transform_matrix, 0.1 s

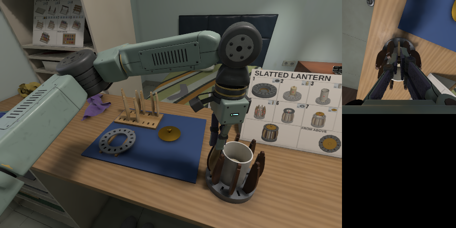R 552 -381 960, 0 0 -100, 97 25 0, 5. Base. Camera 232 -313 1265, 81 16 -57, 17 -98 -2
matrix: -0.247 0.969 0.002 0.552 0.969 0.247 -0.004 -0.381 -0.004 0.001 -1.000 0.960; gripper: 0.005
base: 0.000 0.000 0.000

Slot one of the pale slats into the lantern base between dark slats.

matrix: -0.247 0.969 0.002 0.552 0.969 0.247 -0.004 -0.382 -0.004 0.001 -1.000 0.953; gripper: 0.000
